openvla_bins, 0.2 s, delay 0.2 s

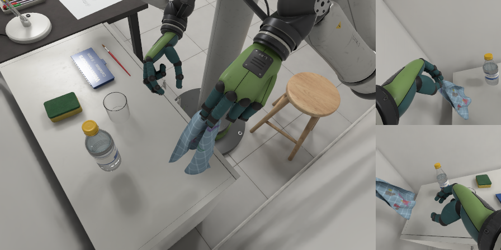R -48 -99 631, 31 94 16, -91 34 -24, 35, tips 15 22 124, 24 72 125, 6 72 125, -10 40 66, -21 39 60. L 42 -18 433, -37 62 69, 46 -53 71, 0, tips 16 -44 122, 23 -55 124, 7 -56 124, -10 -43 56, -22 -42 51. Camera 684, 6 -48 -87

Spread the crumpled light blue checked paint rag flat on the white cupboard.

128 132 127 128 126 125 94 128 128 128 128 128 128 128 128 128 128 128 128 128 128 128 127 130 128 127 138 146 0 128 128 128 128 128 128 128 128 128 128 128 128 128 128 128
